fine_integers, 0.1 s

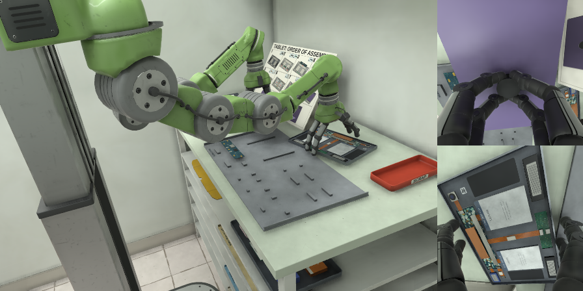R 673 37 25, 13 0 -99, -99 -1 -13, 126, tips 18 -83 141, 18 83 142, -18 83 141, -18 -83 141. L 523 269 103, 3 -5 -100, 99 -12 4, 4, tips 21 6 144, 18 -14 143, -18 -7 146, -18 3 146. Base. Camera 65 -772 540, 23 86 -45, 94 -31 -12
67278,3737,2475,-21632,21454,-1403,12610,1818,-8304,14085,1842,8261,14158,-1842,8260,14128,-1842,-8287,14128,52266,26904,10348,23018,20467,-178,388,2114,590,14383,1842,-1398,14338,-1842,-717,14563,-1842,314,14574,0,0,0

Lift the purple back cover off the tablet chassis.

67009,3722,2826,-21598,21478,-1407,12610,1818,-8754,13785,1842,8761,13758,-1842,8610,13928,-1842,-8737,13728,52282,26916,10357,23023,20470,-172,0,1813,-1188,13375,1842,828,13236,-1842,2773,12357,-1842,-2951,12347,4,-2,0
